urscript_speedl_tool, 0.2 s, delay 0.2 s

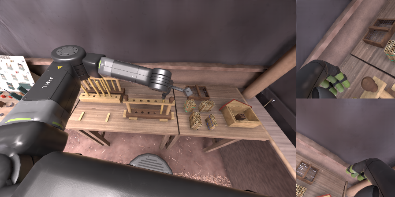R 460 41 269, 0 100 0, 17 0 98, 96, tips 15 -12 123, 21 106 124, 4 106 125, -13 107 122, -28 104 102. L 95 420 353, -2 100 5, -44 4 -90, 34, tips 15 -24 124, 21 -73 125, 4 -72 125, -13 -72 122, -28 -74 109. Base. Head 10 52. Camera 671, 0 79 61, 100 0 0

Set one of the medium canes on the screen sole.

speedl(in_tool([0.000, 0.000, 0.000, 0.00, 0.00, 0.00]), a=5) # right
rq_move(0) # right
set_thumb([0.000, 0.000, 0.000]) # right
set_index([0.000, 0.000, 0.000]) # right
set_middle([0.000, 0.000, 0.000]) # right
set_ring([0.000, 0.000, 0.000]) # right
set_little([0.000, 0.000, 0.000]) # right
speedl(in_tool([-0.221, 0.017, -0.045, -0.01, 0.00, 0.00]), a=5) # left
rq_move(173) # left
set_thumb([-0.001, 0.005, 0.000]) # left
set_index([0.000, 0.000, 0.000]) # left
set_middle([0.000, 0.000, 0.000]) # left
set_ring([0.000, 0.000, 0.000]) # left
set_little([0.000, 0.000, 0.000]) # left
set_base([0.000, 0.000, 0.00])
set_head([0.00, 0.00])
